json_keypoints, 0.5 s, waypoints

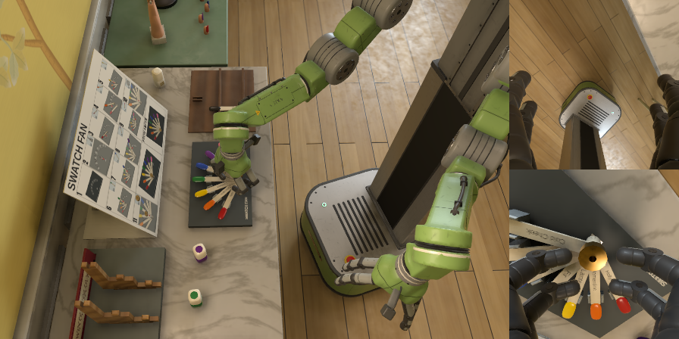R 549 -38 837, 0 0 -100, -44 90 0, 40, tips 18 -28 132, 18 28 130, -18 23 131, -18 -23 130. L 387 397 1014, 16 -2 -99, 61 -79 12, 126, tips 18 74 147, 18 -74 147, -18 -74 147, -18 74 147. Base. Camera 704 535 1898, -18 -48 -86, -95 32 2
{"right": {"points": [549.2, -37.5, 957.3, 562.3, -65.0, 837.4, 536.2, -10.9, 837.2], "thumb": [18.4, -27.7, 131.8], "index": [18.4, 28.4, 130.3], "middle": [-18.4, 22.6, 130.5], "ring": [-18.4, -22.9, 130.3]}, "left": {"points": [367.0, 399.7, 1132.6, 430.9, 340.0, 1022.6, 342.1, 454.8, 1005.8], "thumb": [18.4, 74.0, 146.6], "index": [18.4, -74.1, 146.5], "middle": [-18.4, -74.1, 146.5], "ring": [-18.4, 74.1, 146.5]}, "base": [0.0, 0.0, 0.000]}

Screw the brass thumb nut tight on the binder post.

{"right": {"points": [534.4, -27.4, 957.8, 560.8, -29.6, 837.8, 508.3, -26.2, 837.7], "thumb": [18.4, -24.2, 130.7], "index": [18.4, 24.4, 130.3], "middle": [-18.4, 24.2, 130.4], "ring": [-18.4, -24.7, 130.2]}, "left": {"points": [366.7, 398.9, 1132.8, 430.8, 339.3, 1022.9, 342.1, 454.1, 1006.0]}, "base": [-0.3, -0.7, 0.000]}
